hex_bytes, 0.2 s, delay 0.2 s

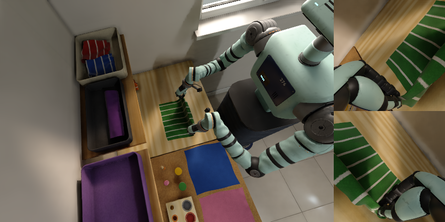R 42 860 470, 15 99 5, -94 15 -31, 0, tips 13 34 105, 18 44 106, 3 43 106. L 98 860 236, 15 99 2, 97 -15 17, 0, tips 12 -31 105, 17 -41 105, 3 -39 106. Base. Camera 955, -6 92 40, 100 7 0

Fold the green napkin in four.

7CD8A580A82880882CFFF80080080080080080080080080082174C80D7E18047E2FE6800800800800800800800800800800800800
